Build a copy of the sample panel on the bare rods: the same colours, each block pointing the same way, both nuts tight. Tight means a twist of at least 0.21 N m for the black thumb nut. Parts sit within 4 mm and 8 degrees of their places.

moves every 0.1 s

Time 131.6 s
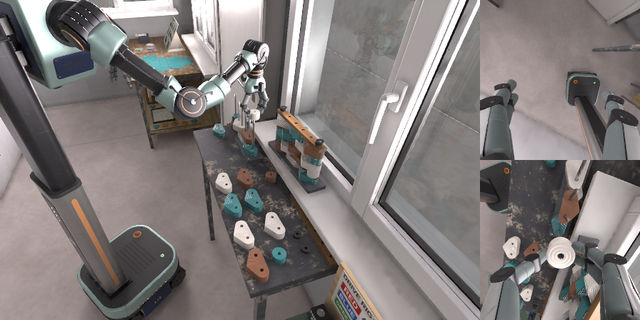C539 R516637499500600500579500562036t500473645i512526647m488526646e461600445 L347650602500600500579500438126t500575645i512426647m488426647e294618549

R499505498
R498504499
R498504500
R498504500
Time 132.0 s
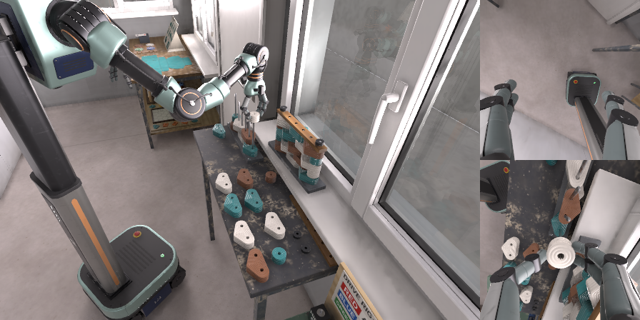C539 R516639499500600500579500562036t500473645i512526647m488526646e461601445 L347650602500600500579500438126t500575645i512426647m488426647e294618549

R499504500
R499503499
hold
hold
hold
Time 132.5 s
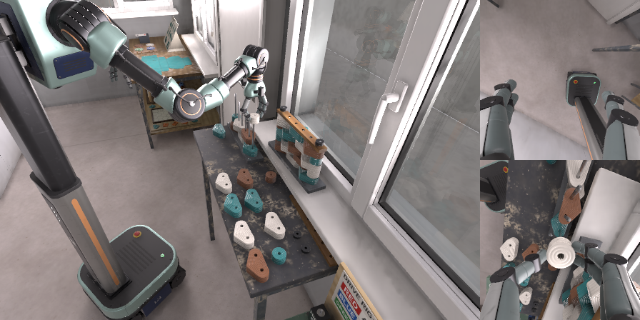C539 R516641499500600500579500562036t500473645i512526647m488526646e460602445 L347650602500600500579500438126t500575645i512426647m488426647e294618549

R498503499
R498507499
R499512500
R499515500
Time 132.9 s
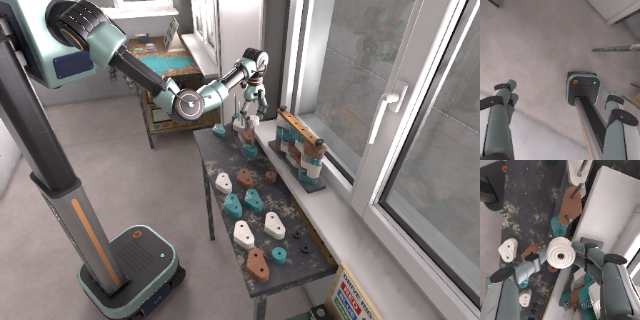C539 R516644499500600500579500562036t500473645i512526647m488526646e459602445 L347650602500600500579500438126t500575645i512426647m488426647e294618549

R499521499
R500521499
R500522499
R499522499
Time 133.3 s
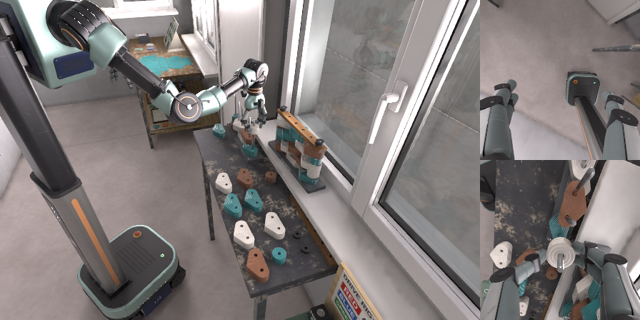C539 R516654499500600500579500562036t500473645i512526647m488526646e457605446 L347650602500600500579500438126t500575645i512426647m488426647e294618549

R499523499
R499522499
R500520500
R500517500
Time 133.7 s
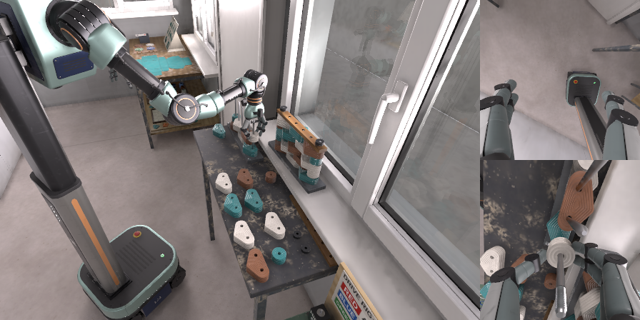C539 R516664499500600500579500562036t500473645i512526647m488526646e455606447 L347650602500600500579500438126t500575645i512426647m488426647e294618549

R500512500
R500508500
R499504500
R500501500
